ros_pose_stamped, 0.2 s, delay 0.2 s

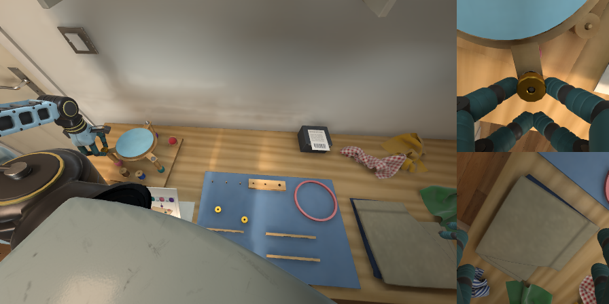R 377 -439 283, 0 0 -100, 50 87 1, 112, tips 19 -66 131, 19 66 131, -19 66 131, -19 -66 131. L 195 659 142, -6 7 -100, -77 -63 0, 20, tips 19 16 131, 19 -19 131, -19 -5 130, -19 6 130. Base. Head 29 57. Camera 112 34 711, 47 26 -84, 48 -88 0
right_pose: {position: {x: 0.3773, y: -0.4392, z: 0.2832}, orientation: {x: 0.257, y: 0.966, z: 0.002, w: 0.002}}
right_gripper: {position: 0.1117}
right_thumb: {thumb_x: 0.0186, thumb_y: -0.0659, thumb_z: 0.1311}
right_index: {index_x: 0.0186, index_y: 0.0657, index_z: 0.1312}
right_middle: {middle_x: -0.0186, middle_y: 0.0657, middle_z: 0.1312}
right_ring: {ring_x: -0.0186, ring_y: -0.0657, ring_z: 0.1312}
left_pose: {position: {x: 0.1948, y: 0.6586, z: 0.1416}, orientation: {x: -0.903, y: 0.428, z: 0.042, w: 0.017}}
left_gripper: {position: 0.0196}
left_thumb: {thumb_x: 0.0187, thumb_y: 0.0164, thumb_z: 0.1306}
left_index: {index_x: 0.0186, index_y: -0.0194, index_z: 0.1305}
left_middle: {middle_x: -0.0186, middle_y: -0.0051, middle_z: 0.1302}
left_ring: {ring_x: -0.0186, ring_y: 0.0060, ring_z: 0.1301}
base: {forward: 0.0000, left: 0.0000, turn_left: 0.000}
head: {pan: 0.500, tilt: 1.000}

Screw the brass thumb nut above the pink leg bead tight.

right_pose: {position: {x: 0.3774, y: -0.4392, z: 0.2827}, orientation: {x: 0.257, y: 0.966, z: 0.002, w: 0.001}}
left_pose: {position: {x: 0.2059, y: 0.6640, z: 0.1420}, orientation: {x: -0.718, y: 0.695, z: 0.034, w: 0.028}}
left_gripper: {position: 0.0046}
left_thumb: {thumb_x: 0.0186, thumb_y: 0.0077, thumb_z: 0.1278}
left_index: {index_x: 0.0186, index_y: -0.0063, index_z: 0.1264}
left_middle: {middle_x: -0.0186, middle_y: 0.0065, middle_z: 0.1243}
left_ring: {ring_x: -0.0186, ring_y: -0.0071, ring_z: 0.1237}
head: {pan: 0.499, tilt: 0.998}
